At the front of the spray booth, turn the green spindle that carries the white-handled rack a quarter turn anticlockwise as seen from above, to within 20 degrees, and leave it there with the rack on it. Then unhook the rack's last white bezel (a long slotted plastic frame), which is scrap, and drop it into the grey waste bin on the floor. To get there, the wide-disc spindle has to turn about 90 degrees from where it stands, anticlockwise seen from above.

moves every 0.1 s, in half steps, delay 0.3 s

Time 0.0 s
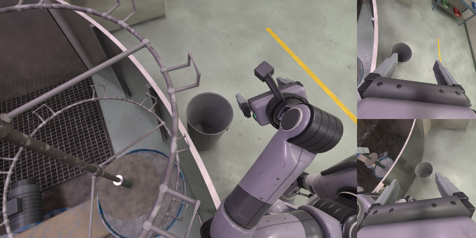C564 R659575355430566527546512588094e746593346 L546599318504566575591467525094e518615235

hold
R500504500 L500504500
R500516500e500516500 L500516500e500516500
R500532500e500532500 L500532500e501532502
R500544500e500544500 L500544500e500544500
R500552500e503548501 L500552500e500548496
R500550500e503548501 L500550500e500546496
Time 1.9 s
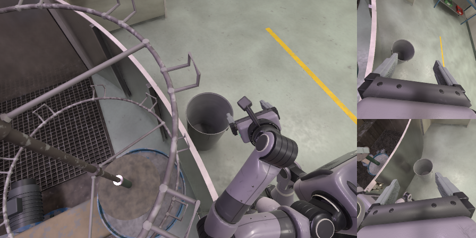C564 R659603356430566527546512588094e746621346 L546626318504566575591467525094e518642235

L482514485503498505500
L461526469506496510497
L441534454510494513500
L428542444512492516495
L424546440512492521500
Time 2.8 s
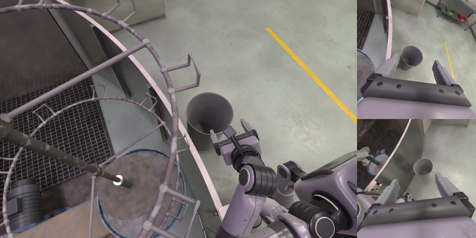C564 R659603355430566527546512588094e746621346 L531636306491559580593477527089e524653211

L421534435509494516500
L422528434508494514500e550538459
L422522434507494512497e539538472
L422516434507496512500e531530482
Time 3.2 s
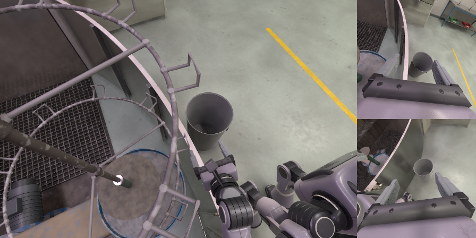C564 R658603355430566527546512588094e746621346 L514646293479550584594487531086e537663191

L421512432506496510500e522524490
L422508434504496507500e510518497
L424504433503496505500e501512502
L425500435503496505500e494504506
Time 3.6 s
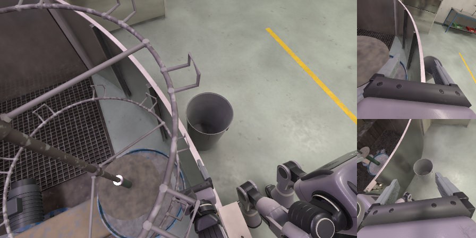C564 R659603355430566527546512588094e746621346 L497650278472542586594494534083e547670184

L425498435503498505497e487498510
L425498435503498505500e482494513
L428498436503496505500e477492516
L439498447e480494517
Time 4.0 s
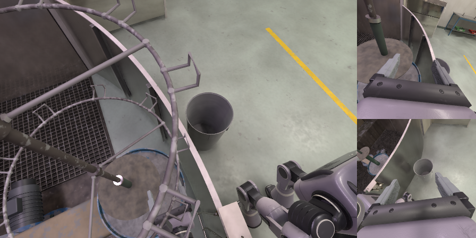C564 R659603355430566527546512588094e746621346 L479651262468537587593497536083e546673185

L456498463499498503500
L476498479
hold
hold
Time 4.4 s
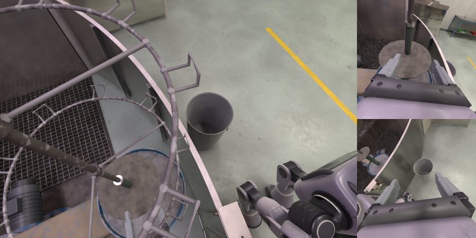C564 R659603355430566527546512588094e746621346 L466651251466535587593499537080e543672188

hold
L492502514500500500497
L485502530501500502493
L477504548
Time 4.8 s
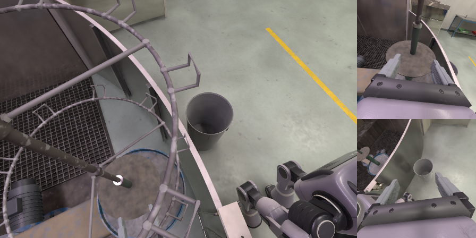C564 R659603355430566527546512588094e746621346 L463651248465535587593500537080e542671189

L473504557500500500488
L471504561
L471504561500498500496
L471504561
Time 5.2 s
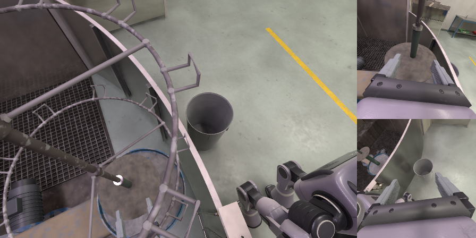C564 R659603355430566527546512588094e746621346 L459652255465534587593500537068e538668192

L472504560500500500497
L476504551e478488529
L482502536e485494522
L489500518
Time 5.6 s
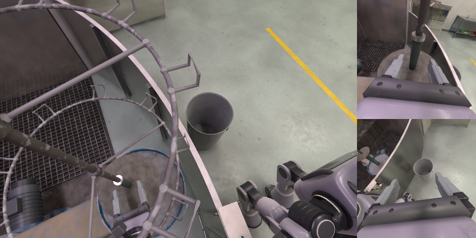C564 R659603355430566527546512588094e746621346 L454652267465535587593500537064e533665196

hold
hold
L503500501500500500460
L503500501500500500460
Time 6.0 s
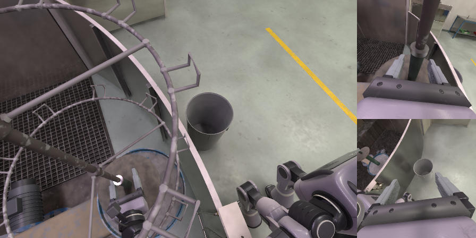C564 R659603355430566527546512588094e746621346 L450653275465535587593500537061e529663201

L500500500500500500460
hold
hold
L500500500500500500460
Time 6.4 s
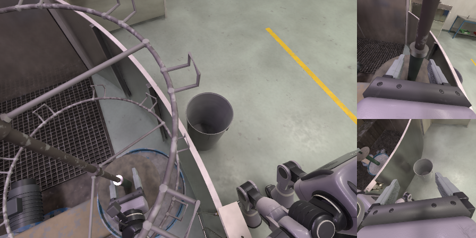C564 R659603355430566527546512588094e746621346 L450653275465535587593500537061e530663201

hold
hold
hold
hold
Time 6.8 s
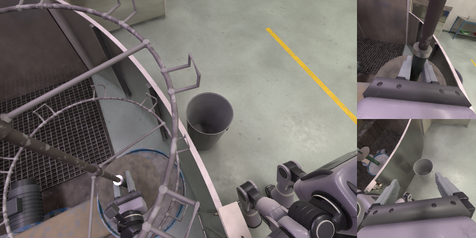C564 R658603355430566527546512588094e746621346 L449653275465534587593500538028e529662202

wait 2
L503500501499492503500
L496500498499482503500
L494502497499472503500
L493502495499466503500
L493502495499464503500
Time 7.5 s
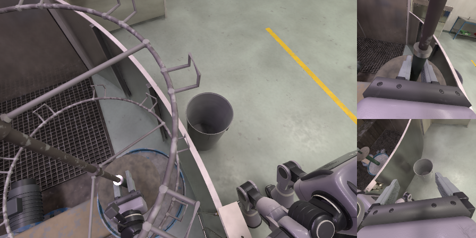C564 R658603355430566527546512588094e746621346 L449653275461534585591499542028e530663200

L493502495499464503500
L494502494501464502500e509496488
L494502494499466503500e504500495
L494502494499466503500
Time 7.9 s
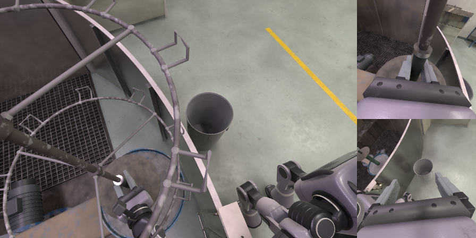C564 R659603355430566527546512588094e746621346 L447653274443535574579499561028e533663196

L494502494498466501500
L496502493498464501500
L496502493500464500500
L496502493500464500500
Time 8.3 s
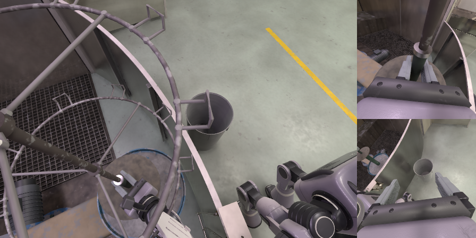C564 R659603355430566527546512588094e746621346 L446653272424534555558499581028e534662195

L498502492500464500500
L498502492500464500500
L498502492499464498500
L498504492499464498500
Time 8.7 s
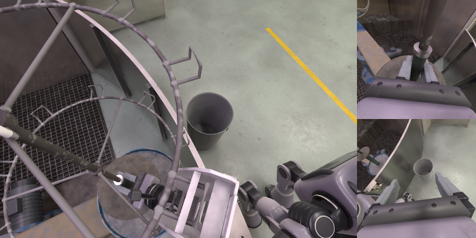C564 R659603355430566527546512588094e746621346 L445653270411534531533500594028e531660198

L499504491501464497500
L499504491501464497500
L499504491501462497500
L501504490501462497500
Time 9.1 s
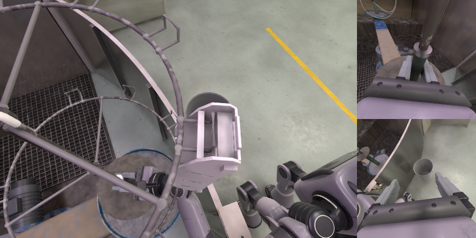C564 R659603355430566527546512588094e746621346 L445653268406533502502500600028e525656207

L502506492501464497500
L500506493501470497500
L501506495501478497500
hold
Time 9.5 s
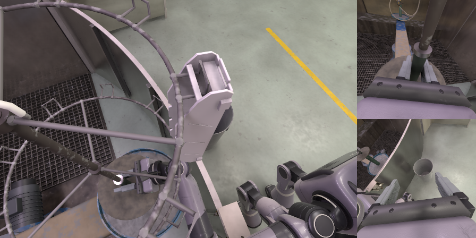C564 R659603356430566527546512588094e746621346 L445652267408533478477500597028e522654215

L499506498502496499500
hold
hold
L500506500502500499538
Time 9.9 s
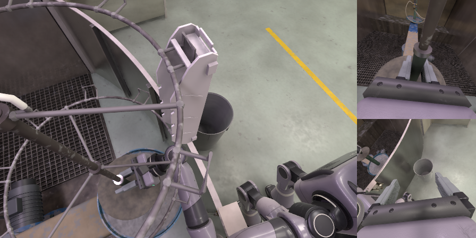C564 R659603356430566527546512588094e746621346 L445652265413533463461500592028e520653222

hold
hold
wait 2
L500500500502502499500
L503500501502502499505
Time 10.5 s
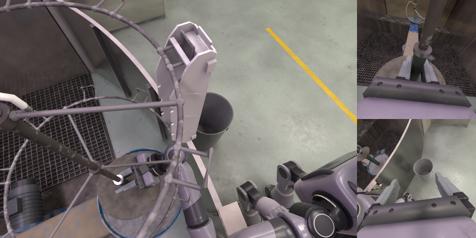C564 R659603355430566527546512588094e746621346 L445652265414533462460500592030e519653223

L516500504500508500500
L535500512500518500509
L556498521500528500500
L572498528500534500506
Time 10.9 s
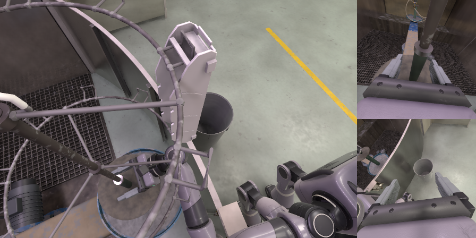C564 R659603355430566527546512588094e746621346 L445653265414534463461500592071e520653222

L581496536499534498500
L588492544499534498500
L593490552500532500500
L593488557500528500503
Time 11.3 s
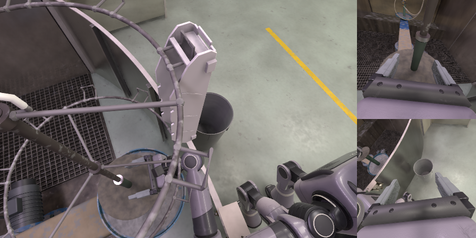C564 R659603355430566527546512588094e746621346 L459653271407534483482500598086e523655212

L592486560499526498500
L592486560500526500500
L594486559500528500500
L594482559500528500503
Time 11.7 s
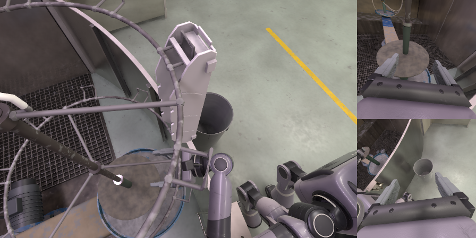C564 R659603355430566527546512588094e746621346 L476651280406534502502500600089e523655212

L591472558500526500500e487476556
L587466554500522500500e485466562
L569458543501516502500
L552456534502512503500e497458546
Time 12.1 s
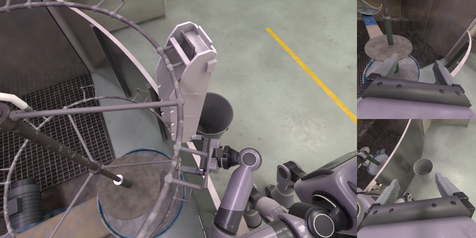C564 R658603355430566527546512588094e746621346 L496647293408533521522500598092e521653219

L543452526502510503500e504448530
L537434520501506506500e511430523
L532414519502504508500e518422519
L520400511503498510500e524420514
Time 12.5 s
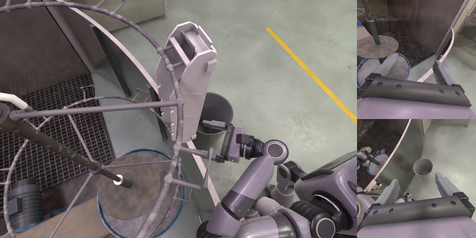C564 R658603356430566527546512588094e746621346 L511639303411532533535500594092e518645231

L506394503504494511500e527430510
L499390498504492511500e529436506
L495390496504490511500e530442508
L494390494504486511500e534440510
